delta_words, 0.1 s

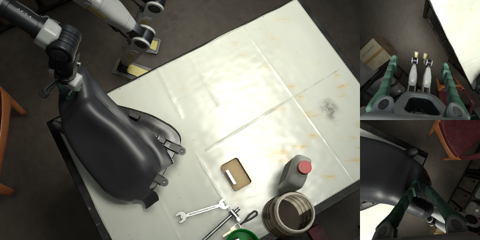R -396 1337 536, -22 98 -4, -86 -17 48, 1. L 158 1148 1115, 0 100 0, -28 0 -96, 124. Camera 1541, 0 95 31, 100 0 0

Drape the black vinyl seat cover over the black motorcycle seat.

R right 21 up 37 near 27 tipnear 5 ccw 2 tipright 3 close 1 L right 0
